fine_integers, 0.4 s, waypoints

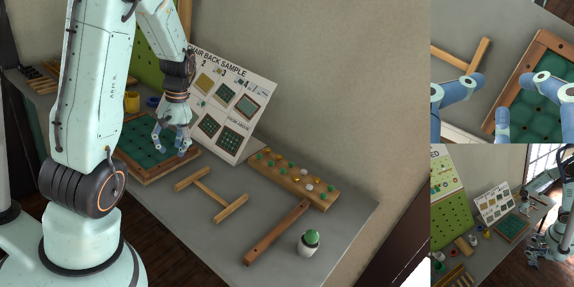R 286 26 111, -13 -9 -99, 25 96 -12, 44, tips 0 -30 147, 26 15 147, -26 15 147. Base. Camera -320 -393 678, 73 35 -59, 50 -86 12
28617,2637,11059,-3854,-29994,1583,4413,0,-3029,14692,2588,1495,14661,-2583,1532,14666,0,0,0

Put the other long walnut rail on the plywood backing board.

29593,-2612,10953,-10379,-28433,1135,4415,0,-3037,14689,2637,1471,14632,-2574,1541,14650,-9,3,-1
